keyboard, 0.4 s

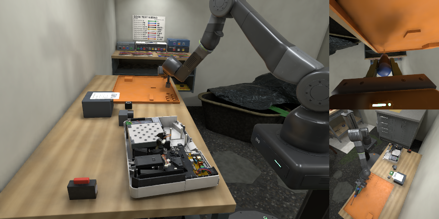R 23 303 1175, -9 46 88, -99 0 -10, 34. Camera 379, 2 41 91, 100 -5 0

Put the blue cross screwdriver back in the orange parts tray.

> d1 f16 s7 x3
